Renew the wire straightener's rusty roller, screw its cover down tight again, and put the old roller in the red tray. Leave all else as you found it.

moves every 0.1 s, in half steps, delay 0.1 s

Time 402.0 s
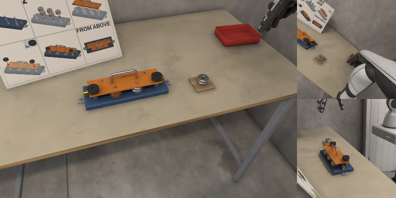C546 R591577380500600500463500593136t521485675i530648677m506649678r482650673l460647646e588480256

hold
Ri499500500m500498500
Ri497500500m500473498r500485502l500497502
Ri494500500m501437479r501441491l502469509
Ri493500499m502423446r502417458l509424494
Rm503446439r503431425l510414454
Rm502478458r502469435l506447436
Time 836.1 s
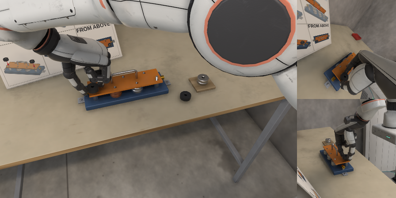C546 R456607368500600500581500559016t521539677i521591679m509562599r486557588l470557579e523520298

Rm500500496r500501496l500501497
Rm500500496r500501496l500501497
hold
Rm500501496r500501497l500501497
hold
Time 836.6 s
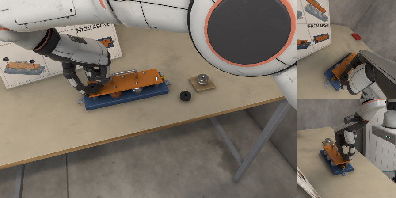C546 R456607368500600500581500559016t521539677i521591679m509562593r486558583l470558575e523520298

Rm500501497r499502498l500501498
hold
hold
R501498498500494500500m500501499r500502499
R501498498500480500500
R504496499500472500500
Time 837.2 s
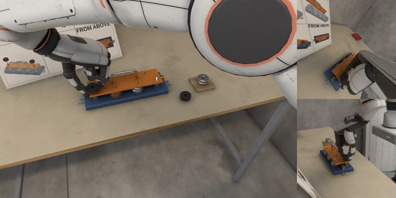C546 R456607368500600500580500560017t521539677i521591679m509563589r486560580l469559572e523520297

R504496499500468502500
R502498500500468502500
R502496500500470500500
R504494499500470500500
R504494499500468502500
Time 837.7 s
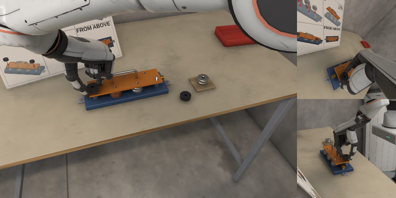C546 R456607367500600500559500580017t522539677i521591679m509564588r486561580l469559572e529511294

R504494499502468501500
R502494500502466501500t498510498
R502494500500466500500
R504494499500466502500
R503494497500466502500
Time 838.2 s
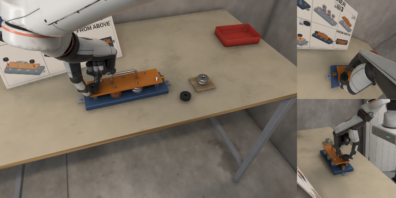C546 R457607367500600500532500595017t522539677i521591679m509564588r486561580l469559572e536503291

R502498500500510500500
R502498500
hold
hold
hold
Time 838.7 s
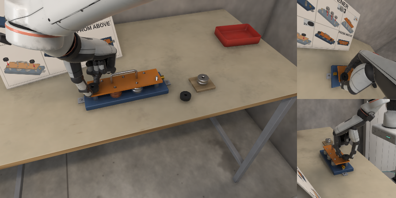C546 R456607367500600500529500596017t520539677i521591679m509564588r486561580l469559572e537502291

Rt500506498i501493498
Rt500501500i500499500
Rt500499500i500501500
Rt500499500i500501500
Rt500498500i500502500
Rt500497500i500502500
Rt501494500i500507499m500498504r500498503l501498503
Rt501497500i500505499m500499506r500496505l500499505
Rt501500500m500497511r500497509l501496506
Ri500499500m500499510r500500506l501498507
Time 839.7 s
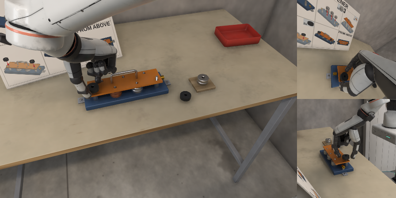C546 R457607367500600500530500596027t521533677i521599678m509562593r486558584l469558576e537503291

Ri500499500m500500504r500500504l501499506
Rm499500503r500500503
Rm499500503r500500503l500500503
Rr500500503
Rm500501503r500500503
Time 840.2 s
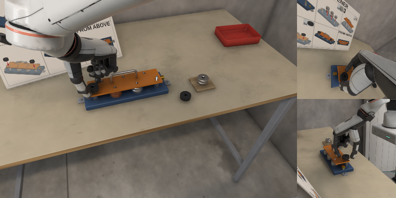C546 R457607367500600500530500596024t521535677i521599678m509561602r486558591l470556583e537503291

Rr500499502
R502498500500504500500m500501502
R502498500500518500500
R502498500500530500500
R502498500500532500500
R502498500500532500500
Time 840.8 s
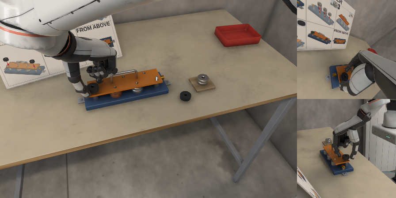C546 R456607367500600500544500590025t521535677i521599678m509561605r486557594l469555584e534505292

R502498500500532500500
R502498500500532500500
R502498500500532500500
R504500499500530500500
R504500499500530498500
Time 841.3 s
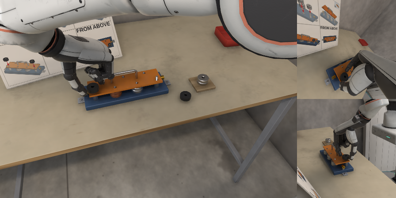C546 R456607368500600500569500572025t521535677i521599678m509561605r486557594l469555584e527513295

R502498500498530499500
R502498500498520500500
hold
hold
hold
hold
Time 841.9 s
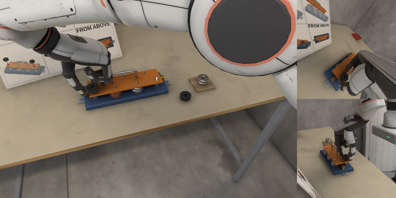C546 R456607368500600500581500559025t521535677i521599678m509561605r486557594l469555584e523520298

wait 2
Rt500505500i500495500
Rt500506500
Rt500506500i500495500
Rt500501500i500494500
hold
Rt500502499i500499499
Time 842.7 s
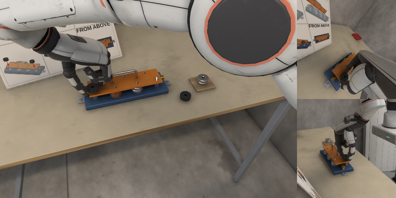C546 R456607368500600500580500559018t521538677i522594678m509562605r486557594l469555584e523520298

Rt500507498i500496498m500500499r500500499l501500499
Rt501511498i501492498m500500496r500500496l501501497
Rt501513498i501490498l501501496
Rm500500495r500500496l501501496
Rm500500495r500500496l501501496
Rr500500496
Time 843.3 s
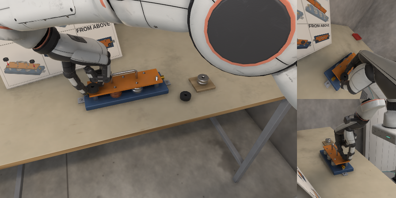C546 R456607368500600500580500559016t522540677i522592678m509562601r486557590l470556580e523520298

Rm500500496r500501496l500501497
Rm500500496r499501496l500501497
hold
Rm500500496r499501496l500501497
hold
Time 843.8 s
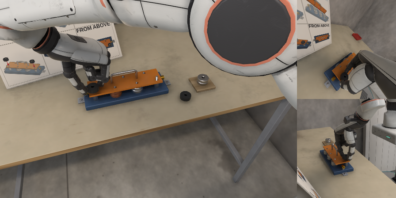C546 R456607368500600500580500559016t522540677i522592678m509562594r486558584l470558576e523520298

Rm500501497r500502497l500501498
hold
Rm500502498r500502499
hold
R501498498
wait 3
R504498499500494500500
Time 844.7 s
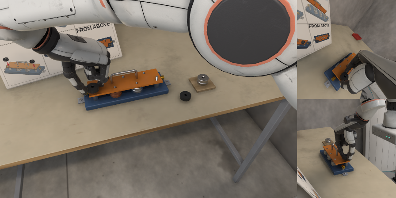C546 R456607368500600500580500559017t522540677i522592678m509564589r486560580l469559573e523520298

R504498499500484500500
R504498499500478500500
R502498500502478500500
R502498500502480500500
R504498499500480500500
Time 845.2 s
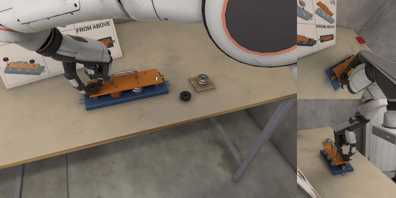C546 R456607367500600500571500570017t522540677i521592678m509564589r486560580l469559573e526516296

R504496499500478502500
R504496499500478502500
R503498497500478500500
R501496498500478500500
R501496498500480502500
